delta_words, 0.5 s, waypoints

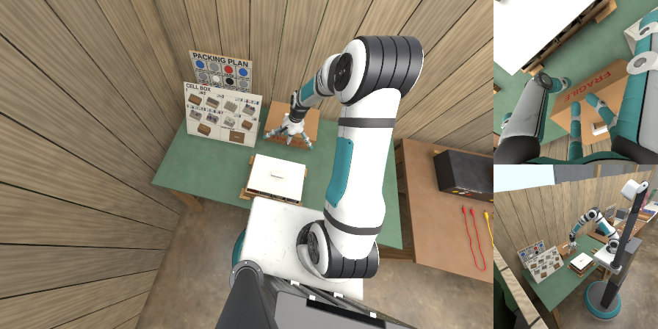R 208 787 519, 0 100 -1, 26 1 97, 36, tips 0 -26 147, 113 -37 129, 15 21 147, -16 22 147, -113 -37 129. Base. Camera 965, 0 90 43, 100 0 0

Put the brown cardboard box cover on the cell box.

R right 52 down 5 away 169 tipaway 0 open 1t500500500i500500500m500500500r499500499l500500500 B500500500
